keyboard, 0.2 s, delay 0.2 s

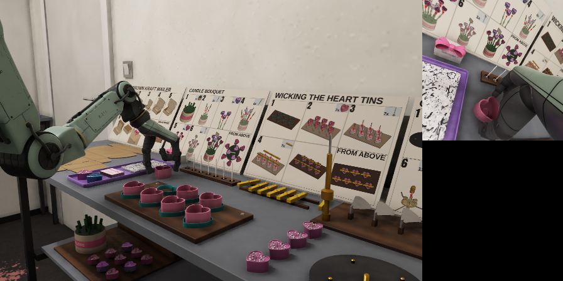R -152 298 1114, 0 100 0, 94 0 35, 43, tips 19 14 149, 19 98 150, 8 53 90, -13 49 79. Base. Camera 329, 0 19 98, 100 0 0

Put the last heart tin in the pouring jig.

> x7 thumb 0 1 0 index 0 -3 0
